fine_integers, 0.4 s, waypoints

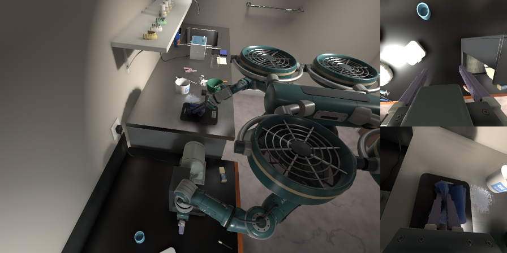R 419 -303 956, 65 -17 -74, 0 -97 23, 10. L 397 295 894, 0 0 -100, 0 -100 0, 80. Camera 384 592 1694, 4 -71 -70, -99 -12 6
41947,-30303,95565,27461,1141,10089,1018,39713,29517,89382,31416,-3,2,8000

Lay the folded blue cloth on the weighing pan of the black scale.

41883,-30266,95507,27462,1140,10088,3618,39703,29508,89369,31416,-3,0,8000
